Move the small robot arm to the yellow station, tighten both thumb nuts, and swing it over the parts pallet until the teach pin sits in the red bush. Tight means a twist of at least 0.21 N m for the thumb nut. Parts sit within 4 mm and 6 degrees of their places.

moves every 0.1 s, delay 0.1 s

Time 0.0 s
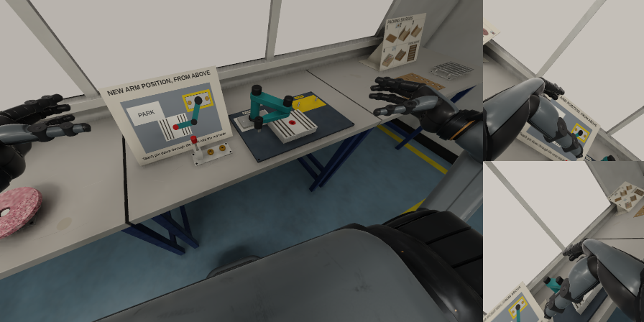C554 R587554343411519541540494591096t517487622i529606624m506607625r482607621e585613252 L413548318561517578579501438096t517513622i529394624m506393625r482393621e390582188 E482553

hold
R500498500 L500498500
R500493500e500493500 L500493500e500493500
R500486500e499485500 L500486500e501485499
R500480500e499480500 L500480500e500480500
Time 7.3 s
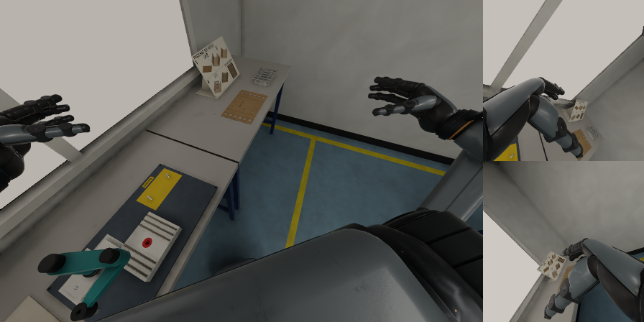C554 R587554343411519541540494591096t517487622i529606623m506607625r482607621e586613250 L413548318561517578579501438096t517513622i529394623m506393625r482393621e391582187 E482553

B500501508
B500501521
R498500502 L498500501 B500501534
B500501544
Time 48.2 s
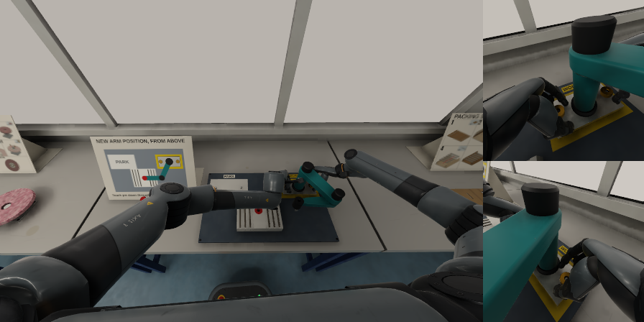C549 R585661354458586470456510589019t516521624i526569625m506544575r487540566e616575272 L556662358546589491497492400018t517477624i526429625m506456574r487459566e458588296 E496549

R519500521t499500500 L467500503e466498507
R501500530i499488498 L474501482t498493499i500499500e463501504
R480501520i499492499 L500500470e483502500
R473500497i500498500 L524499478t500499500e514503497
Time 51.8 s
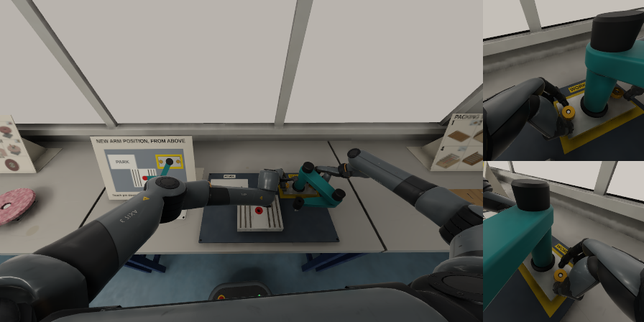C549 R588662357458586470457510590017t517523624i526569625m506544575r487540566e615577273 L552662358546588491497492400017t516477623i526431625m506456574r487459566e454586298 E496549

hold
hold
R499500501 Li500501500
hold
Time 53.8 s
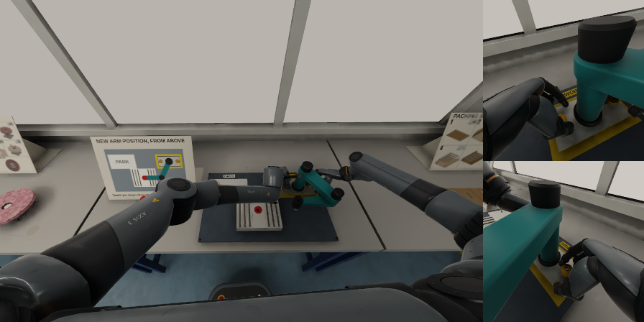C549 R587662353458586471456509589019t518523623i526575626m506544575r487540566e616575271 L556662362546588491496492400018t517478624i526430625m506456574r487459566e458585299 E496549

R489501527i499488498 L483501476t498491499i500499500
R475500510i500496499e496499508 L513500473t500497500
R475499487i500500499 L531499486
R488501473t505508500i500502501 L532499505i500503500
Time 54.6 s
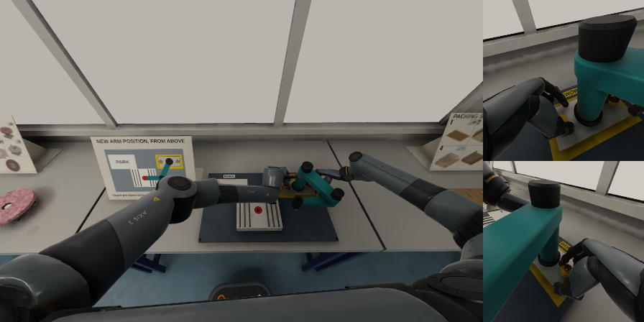C549 R588662353457586471456509589020t518524624i526577626m506544575r487540566e616575272 L555662362546588491496492400020t518481624i526431625m506456574r487459566e459584299 E496549

R489501528i499488498 L482500476t498491499
R474500510i500496499 L513499473t500497499
R475499487i500501500 L531499486t500499500
R488501472t506507500 L533500506e538497497
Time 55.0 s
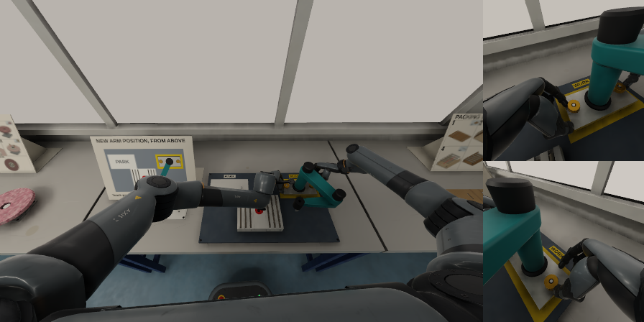C549 R589662361458586470457510590021t514519624i525568625m506544575r487540566e612578277 L548662355546588491497492400017t517477624i526430625m506456574r487459566e449586298 E496549

R507502471t510512500 L519501523t500501500i499509500e535492498
R525501490t504506499 L487500527i500504500
R524500513t501501500 L469500513i500501500
R510500527t499499500i499491499 L468501493
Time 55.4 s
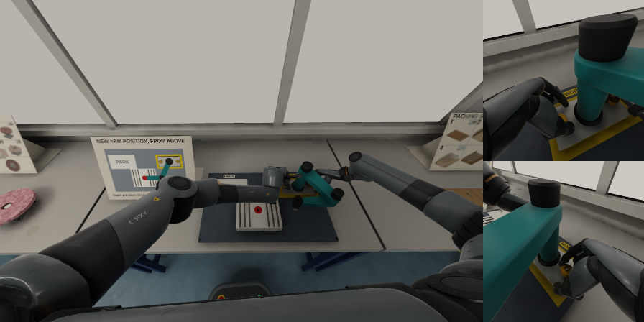C549 R588662354457586471456509589020t518524624i526577626m506544575r487540566e615576272 L555662362546588491496491400020t519481624i526431625m506456574r487459566e459585299 E496549

R488501527i499488499 L482500476t497490499i500499500
R475500510t499499500i500496500e497499508 L512500472t499496499e498504498
R475499487i500500501 L531500486t500499500i500499500e525500497
R488501473t505507500i500502500 L534500505
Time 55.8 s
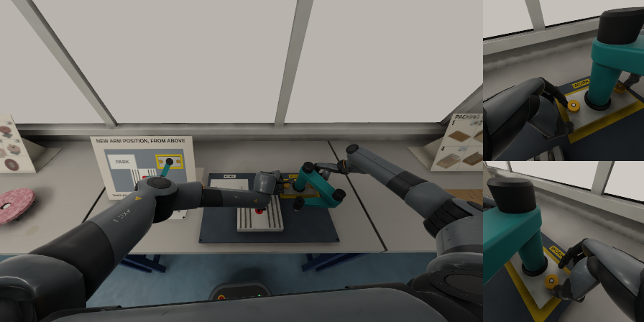C549 R588662361459586470457510590023t512517624i525568625m506544575r487540566e612578277 L548662355546589492498492400017t516477623i526430625m506456574r487459566e449586298 E496549

R506502471t510511500 L521501522i499507499
R524501489t504506500 L487500526i500503500
R524500512t501501500 L468500512t500497500i500502500
R511500527i499492499 L467501493t498497499i500500501e462500506
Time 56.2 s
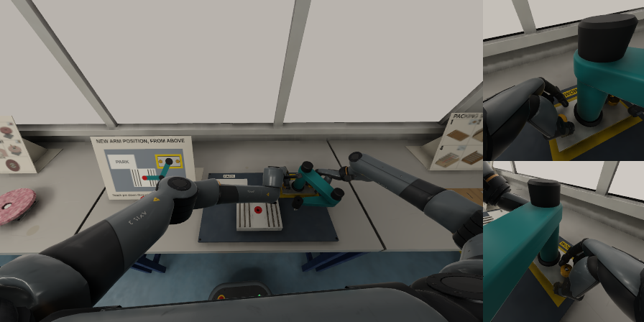C549 R587662353457586470456509589020t518524623i526577626m506544575r487540566e615576272 L555662362546588491496492400020t518480624i526431625m506456574r487459566e458585299 E496549

R490500528i499488499 L481500477t496492499i500499500e468502502
R475500511t499499500i499496500 L513500472e498505497
R475499488i500499500 L531500485t500499500e525504495
R488500472t505508500i500501500 L534499505t500501500e537499496
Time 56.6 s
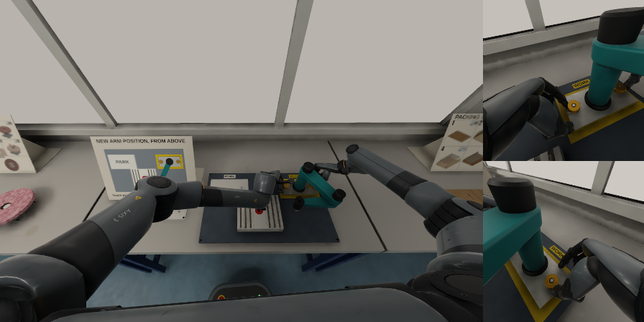C549 R588662361459586470457510590023t512516624i525568625m506544575r487540566e612578277 L549662355545589492498492400017t516477623i526430625m506456574r487459566e449586298 E496549

R507501471t510512500 L521501522e535495497
R525501490t504506500i500501500 L488500526t500501500i499504500
R524501513t501501500 L468500512
R511500528t499499500i499492499 L467501493i500501500
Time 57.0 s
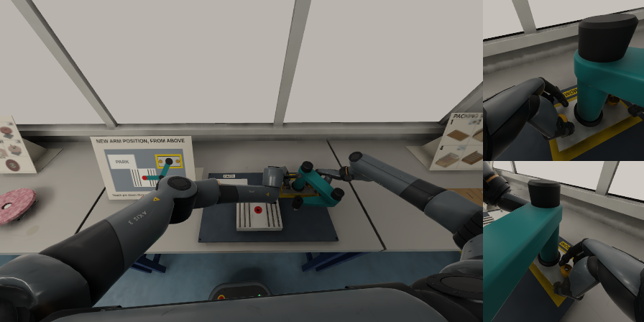C549 R587662353457585470456509589019t518524624i526577626m506544575r487540566e615576272 L555662362546588491496491400021t518481624i526430625m506456574r487459566e458585299 E496549

R489500528t499498500i499488498 L483500476t498491499i500499500
R475500510i500496499 L514500472t500497500e499504497
R475499488i500499500 L531499484
R484501480t506508500i500502501e512492486 L530499496
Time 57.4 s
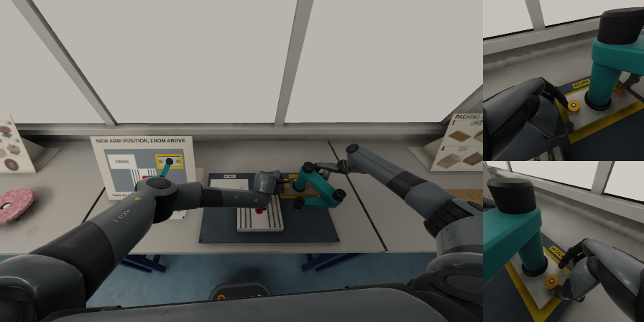C549 R588662361459586470457510590023t512516624i525568624m506544575r487540566e612578277 L548662355545589492498492400017t517477623i526430625m506456574r487459566e449586298 E496549

R499501485t510512500 L517500506
R511500496t504508499i500501500 L494500513i499505499
R509500504t500502500 L486500507
R505500505t499499500 L489500503i500501500
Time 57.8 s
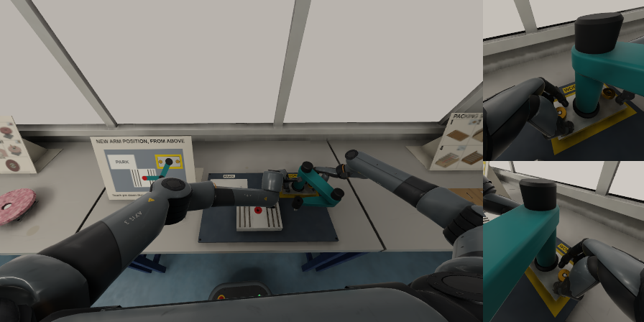C549 R586662356458586471457509590016t518524624i526570625m506544575r487540566e614576274 L554662358546589491497492400017t517477624i526430625m506456574r487459566e455586298 E496549

R502499502 Li500499500
Rt499499500
L501500499
hold
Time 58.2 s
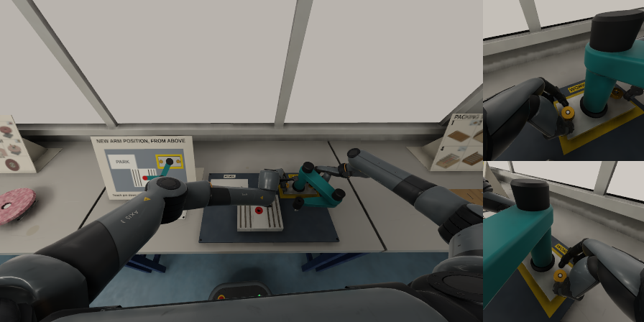C549 R588662357458586471457509590017t517523624i526570625m506544575r487540566e614577274 L552662358546588491497492400017t517477624i526430625m506456574r487459566e454586298 E496549

hold
hold
hold
R505491503t500494500i501505500 L495489500t500507500i501494501
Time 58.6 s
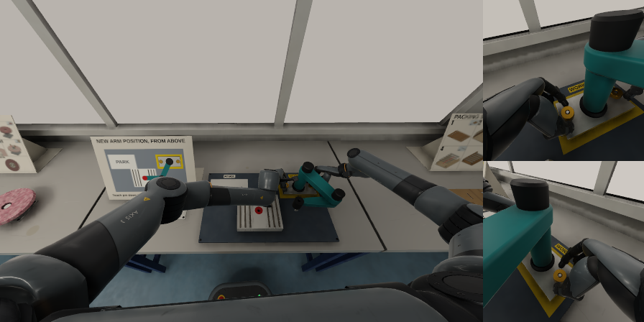C549 R588662357458586471457510590017t517523624i526570625m506544575r487540566e614577274 L552662358546588491497492400017t517477624i526430625m506456574r487459566e454586298 E496549

R511479506t500490500i501510500 L486480500t500508500i501492501
R519466506500498500500 L470479496499502498500i501493500e458486510
R526458503500495500500t500494500 L455481488498504495500e441486505
R532454497500492500500 L446486482498506493500e433490495
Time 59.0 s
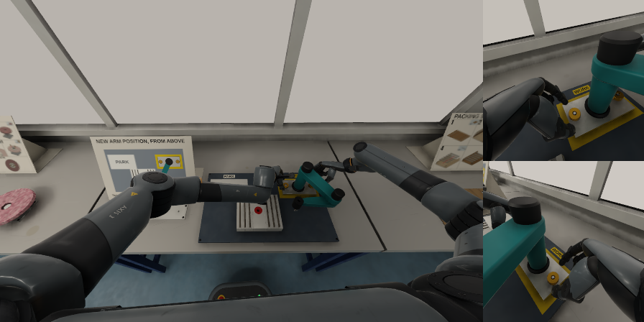C549 R592654359458586470455509589029t517515624i526578625m506544575r487540566e615573274 L545656358547588490495492400027t517484624i526423625m506456574r487459566e443582301 E496549

R535454491500490500500i500501500 L443492478497507492500e434492486
R535457488499489500500 L442495477497505493500e437492479
R533460489499489500500 L441495479497501495500e442492474
R526470491499492500500 L441494482497493497500e447494468
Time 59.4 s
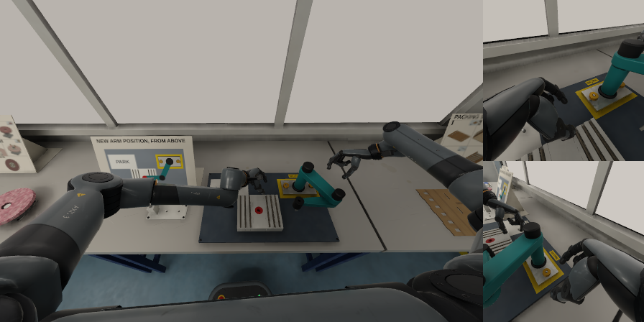C549 R608634356463586465443509582033t517513624i527580625m506544575r487540566e618564275 L521651349554582484487490401029t517485624i526422625m506456574r487459566e414579296 E496549

R517481494499495500500 L440493484498485500500e453495464
R507490497 L440491487498477503500e460495463
R501497499500499500500 L441490489498471505500e468495465
L441490490498469506500e474493469
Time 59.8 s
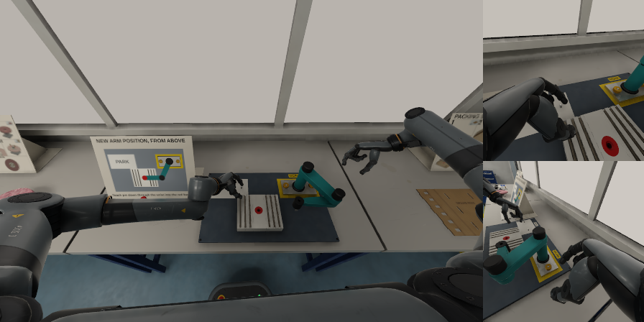C549 R616624353466586461437509577033t517513624i527580625m506544575r487540566e619561276 L494647342557582494508487401029t517485624i526422625m506456574r487459566e393576280 E496549

L441490491498468506500e478490473
L441490492498468506500e482489477
L441489492498469507500e485489480
R500500500 L440490491498470507500e487487482
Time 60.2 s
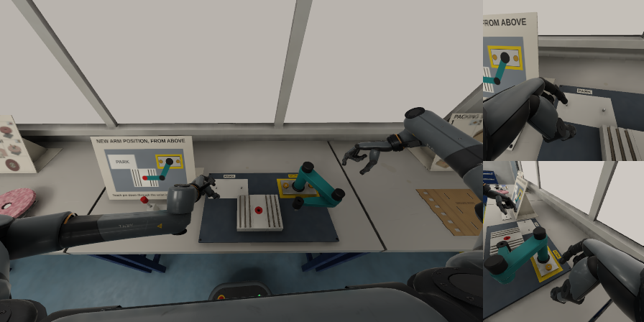C549 R615624353466586461436509577033t517513624i527580625m506544575r487540566e618561276 L471643340549586515549487414029t517485624i526422625m506456574r487459566e383572268 E496549

L440491490498473506500e486482481
L441491489498482504500e485474476
L441491487499490503500e482464467
L440491485499497502500e485455462
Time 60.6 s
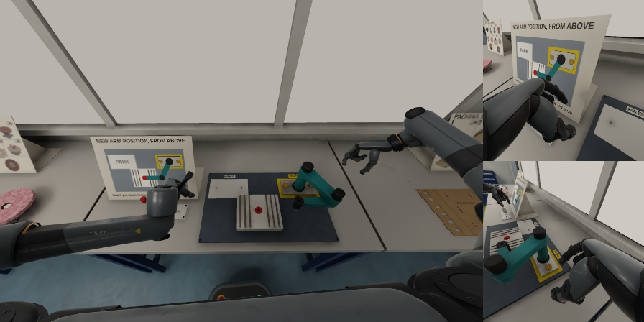C549 R616624353466586461436509577033t517513624i527580625m506544575r487540566e618561276 L441638335531590530581491443029t517485624i526422625m506456574r487459566e376563258 E496549

L441492483499502501500e490447460
L444492483499504501500
L449492485499505501500
L457493488500504500500
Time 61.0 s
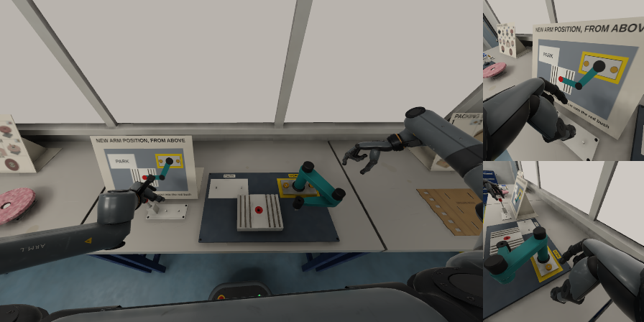C549 R616623353466586461436509577033t517513624i527580625m506544575r487540566e619561276 L418634329529591530582492443029t517485624i526422625m506456574r487459566e372541241 E496549

L465495491500503500500
L476497494
L486498496500501500500
L493499498
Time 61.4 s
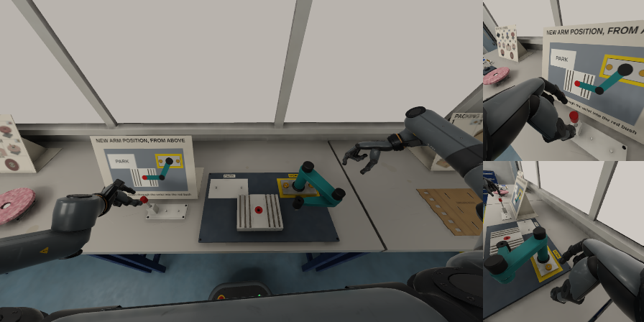C549 R616623353466586461436509577033t517513624i527580625m506544575r487540566e618561276 L399631324530591527578492438029t517485624i526422625m506456574r487459566e374529233 E496549

L498500499
hold
hold
R500500500 L503508504t500496500i500503500
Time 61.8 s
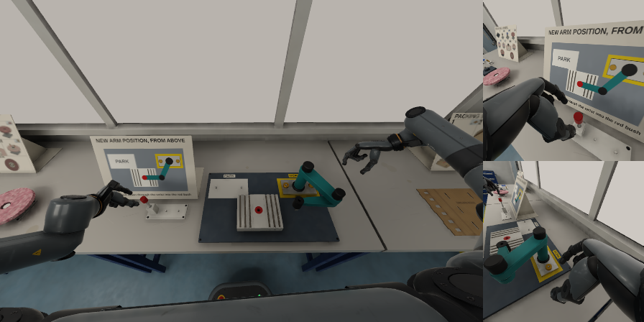C549 R615623353466586461436509577033t517513624i527580625m506544575r487540566e618561276 L398631323530591527578492438029t517485624i526422625m506456574r487459566e375528233 E496549

L507515508t500494500i500505500
L508518509t500495500
L507518508t500499500i500501500
L505514505t500494499i499505499
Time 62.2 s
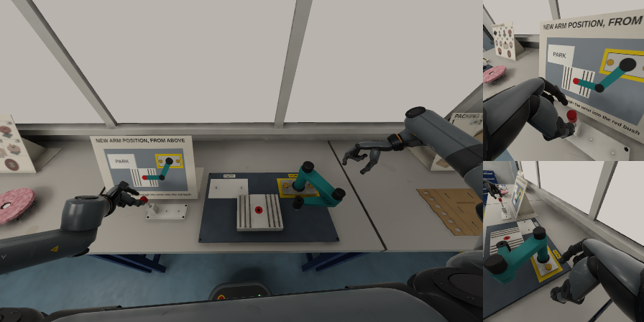C549 R616623353466586461436509577033t517513624i527580625m506544575r487540566e618561276 L400637326531591527578492438022t517480624i526427625m506456574r487459566e373534236 E496549

L503509502t500499500i500502500
Lt500496499i500504499
L501501500t500502500i500499500
hold
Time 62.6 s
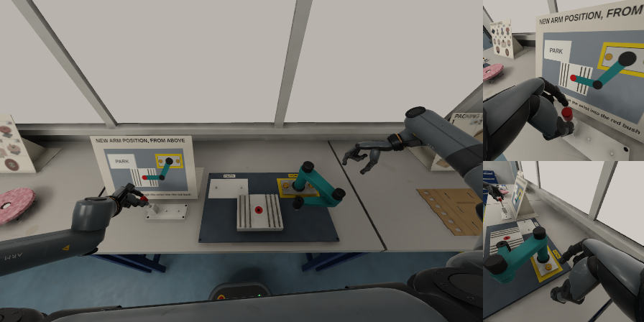C549 R616623353466586461436509577033t517513624i527580625m506544575r487540566e618561276 L402641328530591527578492438017t517477623i526430624m506456574r487459566e372539238 E496549

Li500498501
hold
L500499500
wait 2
Lt500495500i500505500
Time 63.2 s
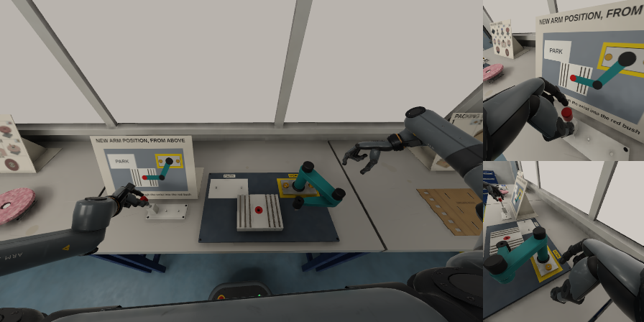C549 R616623353466586461436509577033t517513624i527580625m506544575r487540566e618561276 L402641328530591527578492438020t517479623i526428625m506456574r487459566e372539238 E496549

hold
Li500505500
Lt500497500i500505500
Lt500497500i500505500
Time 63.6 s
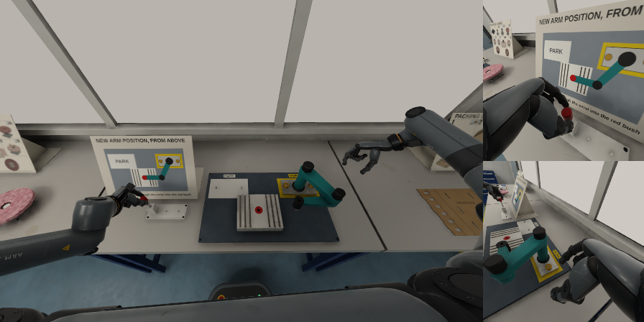C549 R616623353466586461436509577033t517513624i527580625m506544575r487540566e618561276 L402641328530591527578492438014t517475623i525432625m506456574r487459566e372539238 E496549

Lt500497500i500505500
Lt500497500i500506500
Lt500499500i500504500
Lt500495499i499507498
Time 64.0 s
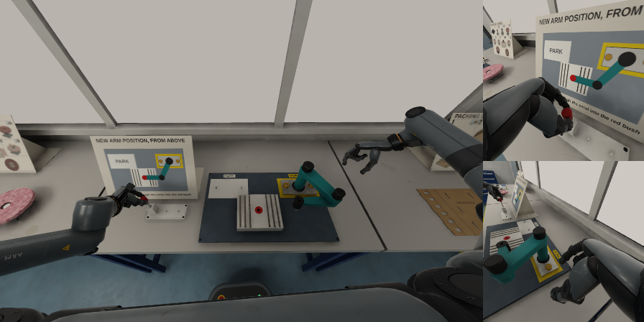C549 R616623353466586461436509577033t517513624i527580625m506544575r487540566e618561276 L402641328530591527578492438009t517472624i525438626m506456574r487459566e372539238 E496549

Lt501487496i499512495m500500497r500500497
Lt502481494i499517492
Li499515493m500500497
Lt503482495i498517494m500500497r500500497
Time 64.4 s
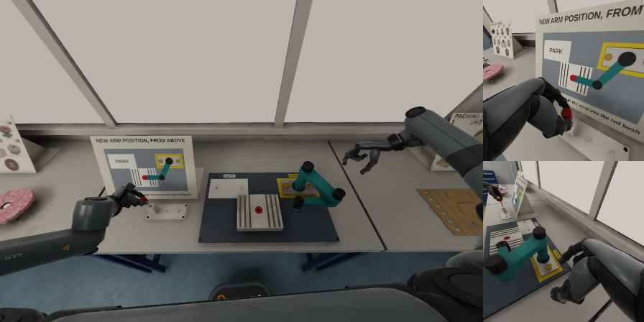C549 R616623353466586461436509577033t517513624i527580625m506544575r487540566e618561276 L402641328530591527578492438006t516471623i525440624m506456572r487459564e372539238 E496549

Lm500500497
L500494500t504483495m500500497r500500497
L500484500i498518493m500500497r500500497
L500475500
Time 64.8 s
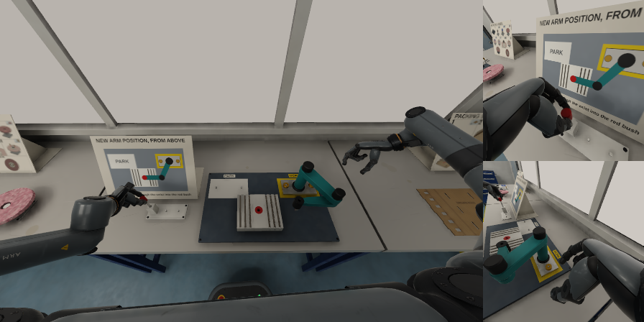C549 R616623353466586461436509577033t517513624i527580625m506544575r487540566e618561276 L402639327530591527578492438006t515470623i525439625m506456568r487459561e372539238 E496549

L500469500m500500497r500499497
L507470502500501500500
L520477505500504500500
L535487509500509500500m500499498r500499499
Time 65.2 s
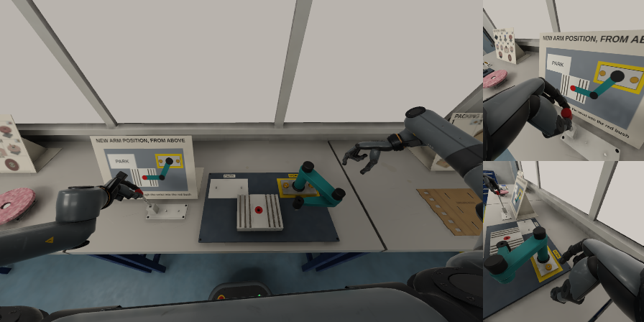C549 R616623353466586461436509577033t517513624i527580625m506544575r487540566e618561276 L404626328531591527577493437006t515470623i525439625m506456565r487458558e374530235 E496549

L549494514500513500500
L556498516500514500500
L559499516500514500500e497532531
L559499515500515500500
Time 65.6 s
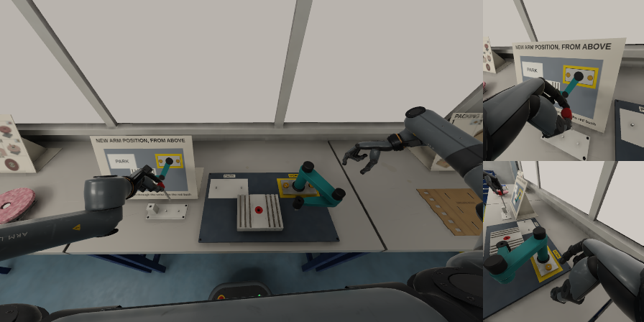C549 R616623353466586461436509577033t517513624i527580625m506544575r487540566e619561276 L426624334535591521564492424006t515470623i525439625m506455564r486458557e372538241 E496549

L559498515500515500500
L560498512500514500500
L560495509501512500500e514530539
L559493504501511500500t505483495e517525538
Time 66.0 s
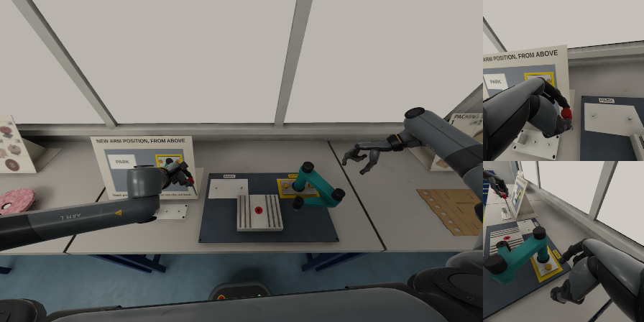C549 R616624353466586461436509577033t517513624i527580625m506544575r487540566e618561276 L453624340539591512546492411006t515470623i525439625m506455564r486458557e374553257 E496549

L560491498500509500500e521522539
L560490494500508500500e524521538
L559489492500507500500e529519538
L559489492500507499500e534516538
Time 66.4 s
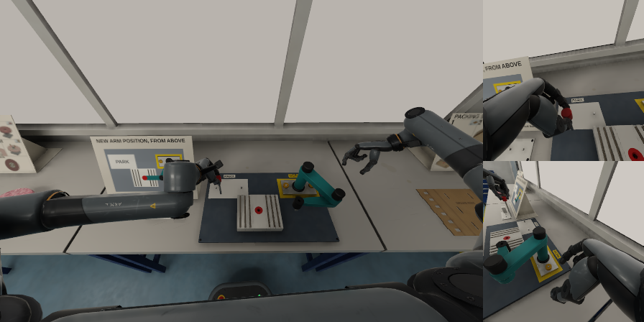C549 R616624353466586461436509577033t517513624i527580625m506544575r487540566e618561276 L480620338540592507533493406007t516470623i525439625m506455564r486458557e384564274 E496549

L559488492500507499500
L559488491500507500500
L559488492500506500500e546508534
L558488491500506500500e548505530
